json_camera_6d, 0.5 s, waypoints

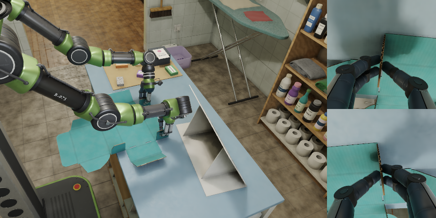R -5 110 1286, -24 75 61, 42 65 -64, 0, tips 0 -9 146, 12 7 147, -12 8 147. L -105 -41 1439, -24 76 60, 42 64 -64, 0, tips 0 8 146, 12 -9 147, -12 -9 147. Base. Camera 1025, 6 -72 -69
{"right": {"position": [-0.005, 0.110, 1.286], "rotation": [0.876, -0.103, 0.471, 0.418, 0.648, -0.637], "gripper": 0.000, "thumb": [0.000, -0.009, 0.146], "index": [0.012, 0.007, 0.147], "middle": [-0.012, 0.008, 0.147]}, "left": {"position": [-0.105, -0.041, 1.439], "rotation": [0.876, -0.100, 0.472, 0.419, 0.643, -0.641], "gripper": 0.000, "thumb": [0.000, 0.008, 0.146], "index": [0.012, -0.009, 0.147], "middle": [-0.012, -0.009, 0.147]}, "base": [0.000, 0.000, 0.000]}

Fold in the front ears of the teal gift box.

{"right": {"position": [-0.041, 0.115, 1.270], "rotation": [0.866, -0.496, 0.063, 0.420, 0.652, -0.631], "gripper": 0.001, "thumb": [0.000, 0.022, 0.125], "index": [0.012, -0.017, 0.133], "middle": [-0.012, -0.016, 0.133]}, "left": {"position": [-0.139, -0.034, 1.419], "rotation": [0.866, -0.496, 0.067, 0.420, 0.647, -0.636], "gripper": 0.000, "thumb": [0.000, -0.024, 0.125], "index": [0.012, 0.016, 0.133], "middle": [-0.012, 0.016, 0.133]}, "base": [0.000, 0.000, 0.000]}
